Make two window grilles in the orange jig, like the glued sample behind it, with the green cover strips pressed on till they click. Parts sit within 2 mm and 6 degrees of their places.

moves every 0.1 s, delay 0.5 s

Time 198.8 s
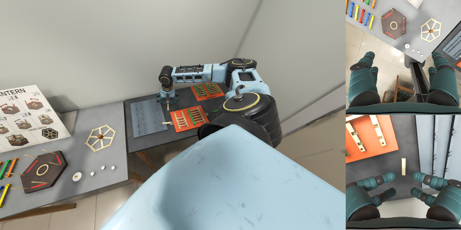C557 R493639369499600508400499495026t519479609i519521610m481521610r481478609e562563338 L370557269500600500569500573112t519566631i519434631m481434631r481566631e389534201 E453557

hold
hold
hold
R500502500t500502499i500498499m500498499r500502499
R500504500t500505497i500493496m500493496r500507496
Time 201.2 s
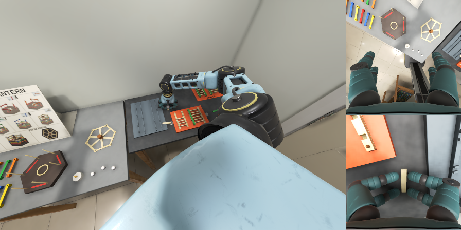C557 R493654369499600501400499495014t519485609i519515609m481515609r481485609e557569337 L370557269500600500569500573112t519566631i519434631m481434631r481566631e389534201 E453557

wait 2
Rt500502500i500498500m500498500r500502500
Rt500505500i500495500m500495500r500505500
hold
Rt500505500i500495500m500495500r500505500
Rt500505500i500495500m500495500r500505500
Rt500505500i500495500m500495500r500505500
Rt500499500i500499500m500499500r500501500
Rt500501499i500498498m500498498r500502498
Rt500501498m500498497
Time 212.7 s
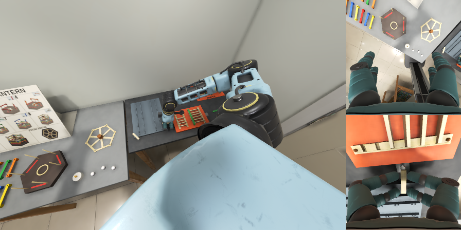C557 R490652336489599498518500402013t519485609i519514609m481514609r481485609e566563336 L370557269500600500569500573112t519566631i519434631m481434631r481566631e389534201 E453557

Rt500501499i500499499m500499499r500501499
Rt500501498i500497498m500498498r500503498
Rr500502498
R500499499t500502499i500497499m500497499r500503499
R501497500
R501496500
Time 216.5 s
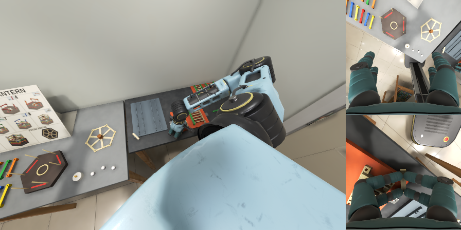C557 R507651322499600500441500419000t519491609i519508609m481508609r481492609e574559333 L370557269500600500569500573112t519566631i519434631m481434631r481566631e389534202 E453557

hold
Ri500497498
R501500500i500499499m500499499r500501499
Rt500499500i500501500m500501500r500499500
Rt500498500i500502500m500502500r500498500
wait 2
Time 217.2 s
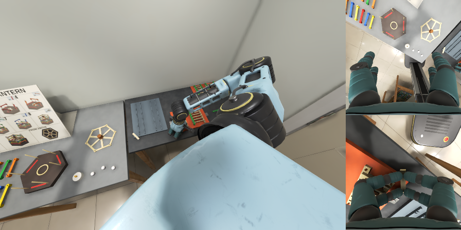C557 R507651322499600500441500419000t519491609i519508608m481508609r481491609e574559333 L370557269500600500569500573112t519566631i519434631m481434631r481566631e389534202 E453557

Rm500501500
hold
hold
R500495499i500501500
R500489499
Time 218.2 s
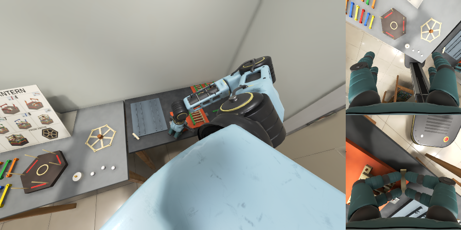C557 R507650322499600500441500419005t519489609i519510609m481510609r481490609e574559333 L370557269500600500569500573112t519566631i519434631m481434631r481566631e389534201 E453557

R500482499
hold
hold
hold
hold
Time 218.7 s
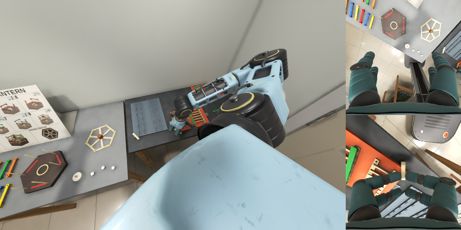C557 R507639322493600505441500419005t519489609i519511609m481510609r481490609e579552331 L370557269500600500569500573112t519566631i519434631m481434631r481566631e389534202 E453557

hold
Rt500497504i500503504m500503504r500497504
Rt500485515i500515515m500515515r500485515
Rt500466522i500535523m500536523r500464523
Rt500454517i500548518m500549518r500452518
Rt500460507m500538509
Rt500477500i500524501m500524501r500475501
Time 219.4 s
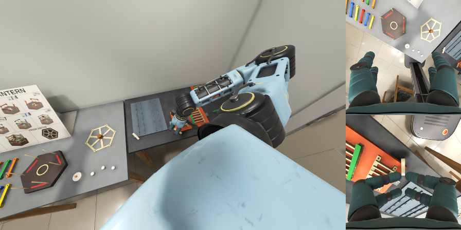C557 R507636322491599506441500419005t519489609i519511609m481510609r481490609e581549330 L370557269500600500569500573112t519566631i519434631m481434631r481566631e389534202 E453557

Rt500490499i500513499m500513499r500487499
Rr500493499
Rt500500499i500502500m500502500r500499500
R499498498500504500500t500512500i500489500m500489500r500511500
R498495496500512500500
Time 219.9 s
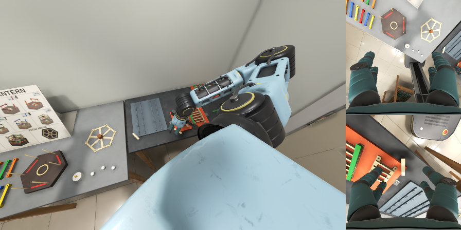C557 R507636322491599506441500419093t519444632i519553632m481553632r481447633e581549330 L370557269500600500569500573112t519566631i519434631m481434631r481566631e389534202 E453557

R497493494499522499500t500512500i500490499m500490499r500510499
R497494493498531499500t500511500i500490499m500491499r500509499
R497497494498538498500t500511499i500490499m500490499r500510499
R497499494498541499500t500510500i500489500m500489500r500511500
R497501495498542499500t500505500i500495500m500495500r500505500
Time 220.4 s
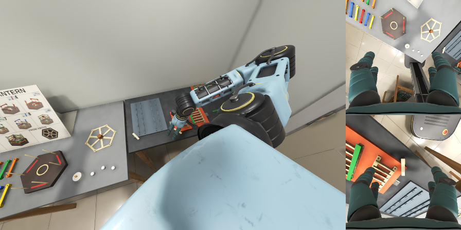C557 R507636322491599506440500420110t519437631i519563632m481563632r481437632e581549330 L370557269500600500569500573112t519566631i519434631m481434631r481566631e389534202 E453557

R498502496497542499500t500503500i500495500m500495500r500505500
R498503497497543499500t500502500i500496500
R498503497497543500500t500509500i500487500m500487500r500513500
R499504497497543500500t500503500i500495500m500495500r500504500
R500505498497542501500t500499500i500501500m500499500r500500499
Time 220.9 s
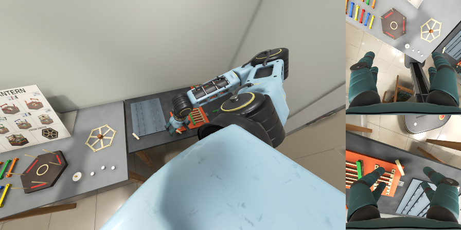C557 R506634321495600507414500449074t519456631i519546631m481547631r481453631e578552332 L370557269500600500569500573112t519566631i519434631m481434631r481566631e389534202 E453557

R500505498497542501500m500504500r500496500
R500505499497542502500t500497500
R500509499498536501500
R500514499499526501500
R500515498499515501500
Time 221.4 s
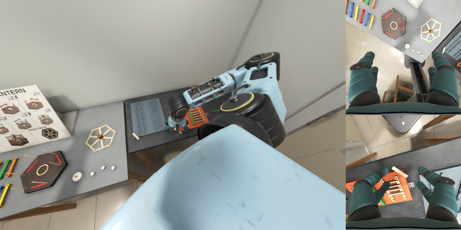C557 R505636320500600505400500504056t519464631i519536631m481537631r481463631e576555333 L370557269500600500569500573112t519566631i519434631m481434631r481566631e389534202 E453557

R500511499
R500505499
hold
hold
R500500499
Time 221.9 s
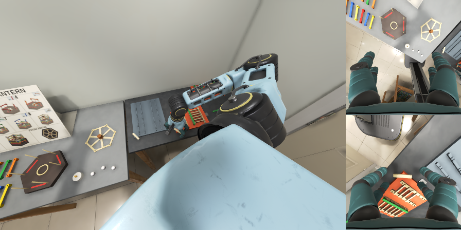C557 R505639319500600501415499553064t519460631i519540631m481540631r481459631e575556333 L370557269500600500569500573112t519566631i519434631m481434631r481566631e389534202 E453557

R501505499
R502510499
R502513499
R502513499
R502510499
R501507498
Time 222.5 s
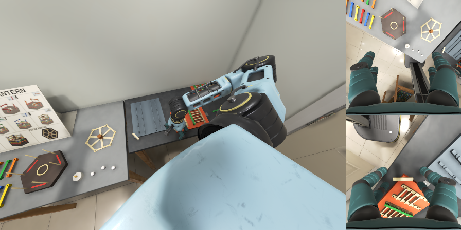C557 R505642319499600500419499558064t519460631i519540631m481540631r481459631e575558333 L370557269500600500569500573112t519566631i519434631m481434631r481566631e389534202 E453557

hold
hold
hold
hold
R500499500t500512500i500488500m500488500r500512500
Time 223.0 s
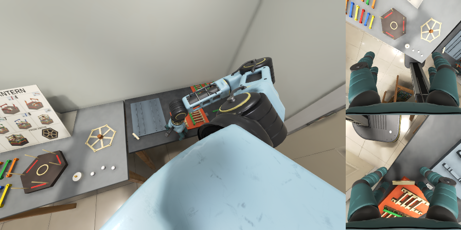C557 R506646319499600500419499558064t519460631i519540631m481540631r481459631e574559333 L370557269500600500569500573112t519566631i519434631m481434631r481566631e389534202 E453557

R499499500
Rt500512500i500488500m500488500r500512500
Rt500500499i500498499m500498499r500502499
R500499499t500501499i500496499m500493499r500506499
Rr500507498
Rm500493499r500507499
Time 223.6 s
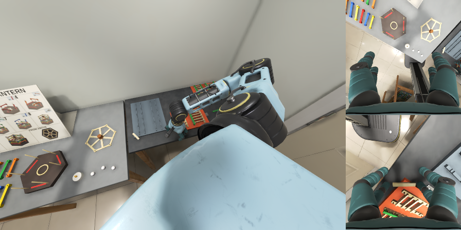C557 R506647319499600500419499558054t519465631i519536631m481536631r481464631e574560333 L370557269500600500569500573112t519566631i519434631m481434631r481566631e389534202 E453557

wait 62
R500498499
R500496499
R500492499
R500489499500499500500
R500485500500496500500
R499482501500491499500
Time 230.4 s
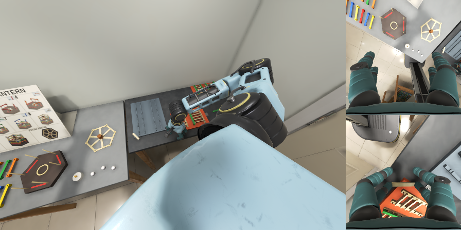C557 R505647319499600500419499558039t519472630i519527630m481532631r481467631e574560333 L370557269500600500569500573112t519566631i519434631m481434631r481566631e389534202 E453557

R498481503501484499500
R497481505501477500500
R496484507500468500500
R495486510500461500500
R493491514500456500500
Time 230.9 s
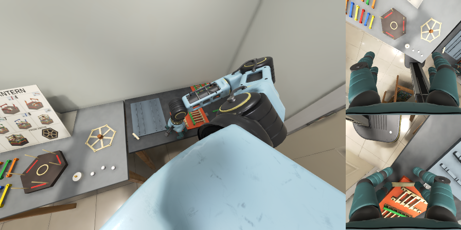C557 R505643319499600500418499557038t519472630i519526630m481532631r481467631e574559333 L370557269500600500569500573112t519566631i519434631m481434631r481566631e389534202 E453557

R491494518501454500500
R489497520500453500500
R488498522500452499500e489504506
R487499523501452499500e488503507
R487499524501452500500
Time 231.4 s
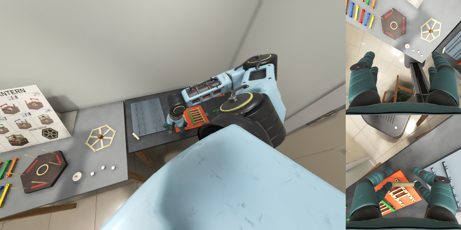C557 R503637322499600501403499523038t519472630i519526630m481532631r481467631e575556333 L370557269500600500569500573112t519566631i519434631m481434631r481566631e389534202 E453557

R487499525501452500500
R487499526500452500500
R486499526500452500500
R485498526500452500500
R484498527500452498500
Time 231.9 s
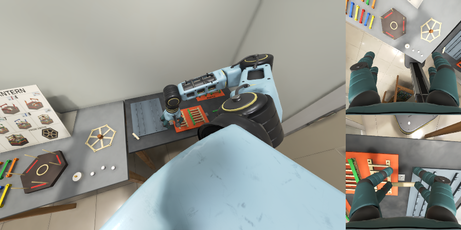C557 R499636330500600500408500460038t519472630i519526630m481532631r481467631e572557335 L370557269500600500569500573112t519566631i519434631m481434631r481566631e389534201 E453557

R482498528499452495500
R479498529499452489500
R477497529499452483500
R475497528502452477500
R475496526505452473500
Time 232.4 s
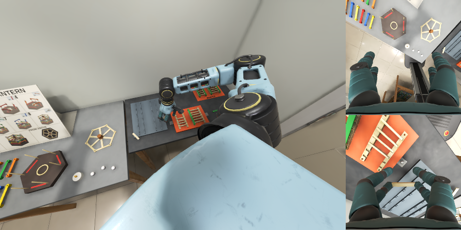C557 R493635340500600499451499413038t519472630i519526630m481532631r481467631e568558337 L370557269500600500569500573112t519566631i519434631m481434631r481566631e389534201 E453557

R474496524509453471500
R473496523513453471500e434503500
R474495520517453473500e443499498
R476495518521452475500
R479496513524452478500
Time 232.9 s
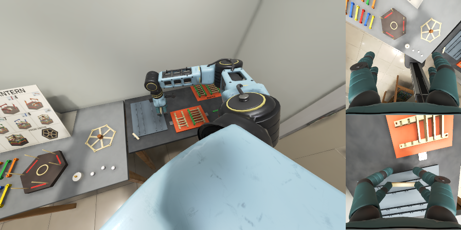C557 R485635351518598503513500401038t519472630i519526630m481532631r481467631e553564341 L370557269500600500569500573112t519566631i519434631m481434631r481566631e389534201 E453557

R482497509526452481500
R486500504528452485500
R490502501530452488500
R494505498531454492500
R497508496531457495500
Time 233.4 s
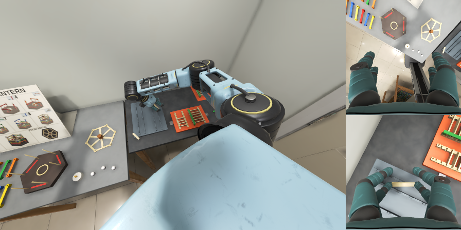C557 R476634361540583539570500429038t519472630i519526630m481532631r481467631e530566341 L370557269500600500569500573112t519566631i519434631m481434631r481566631e390534201 E453557

R500510494530463498500
R502512493528470501500
R502512493523479502500
R502512494519486503500e499521491
R501510496512492502500e501520491
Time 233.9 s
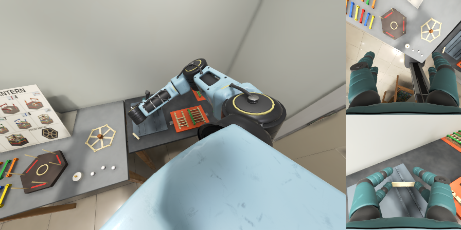C557 R471633364514552584599500484038t519472630i519526630m481532631r481467631e525566341 L370557269500600500569500573112t519566631i519434631m481434631r481566631e389534201 E453557

R501509497507496502500e504518492
R501506498e505513494
Re505509496
R501502500
hold
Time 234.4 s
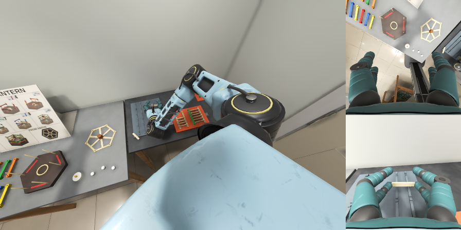C557 R470637363482521596598500518038t519472630i519526630m481532631r481467631e526570339 L370557269500600500569500573112t519566631i519434631m481434631r481566631e389534201 E453557

R501500500
hold
hold
hold
hold
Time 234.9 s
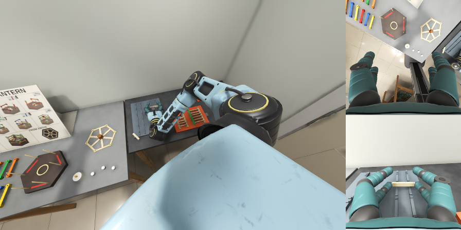C557 R470640362480517597598500520038t519472630i519526630m481532631r481467631e528576337 L370558269500600500569500573112t519566631i519434631m481434631r481566631e389534201 E453557

R501499499
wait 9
R501501500
R501502500
R501503500
R501503500
R501503500
R501503499
R501503499
R501503499
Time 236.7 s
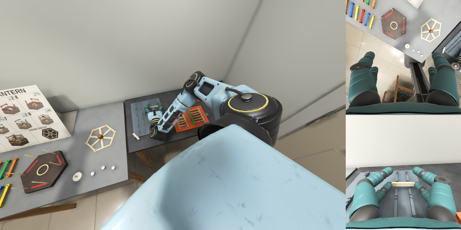C557 R471640362480517596598500520038t519472630i519526630m481532631r481467631e528576337 L370558269500600500569500573112t519566631i519434631m481434631r481566631e389534201 E453557

R501502499
R501502499
hold
hold
hold
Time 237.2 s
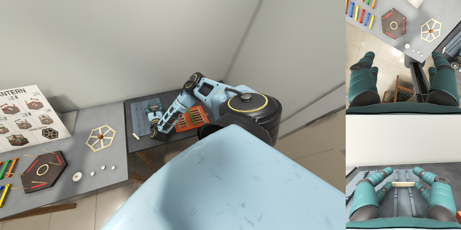C557 R471642362480517596598500520038t519472630i519526630m481532631r481467631e528577336 L370558269500600500569500573112t519566631i519434631m481434631r481566631e389534201 E453557

hold
Rt500499500i500501500m500495499r500505499
Rt500494501i500507501m500501500r500499500
Rt500489501i500512501m500506500r500494500
Rt500489501i500513501m500508500r500493500
